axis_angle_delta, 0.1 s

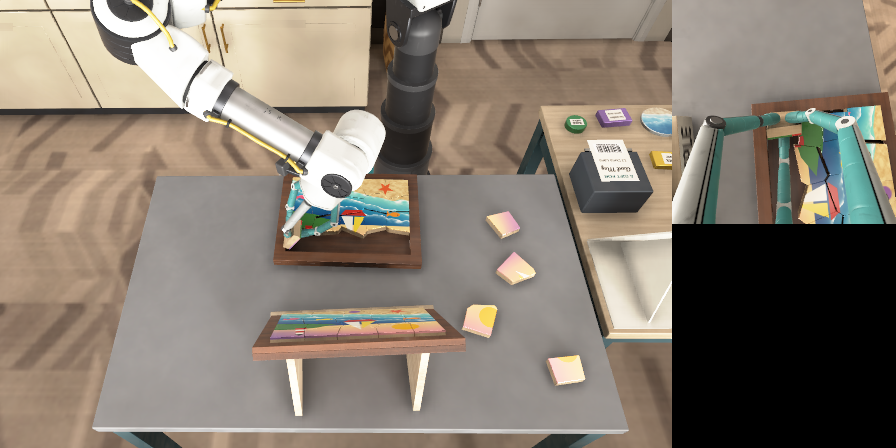R 230 -469 874, -26 -33 -91, -38 90 -22, 14, tips 0 -13 197, 10 3 197, -15 9 199. Base. Camera 766 -687 1734, -48 29 -83, 53 85 -2

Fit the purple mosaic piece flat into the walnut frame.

position: 0.0 0.0 0.0; gripper: 0.0; thumb: 0.0 0.4 -0.1; index: -0.7 0.2 -0.2; middle: 1.2 -0.9 -0.5
base: 0.0 0.0 0.0
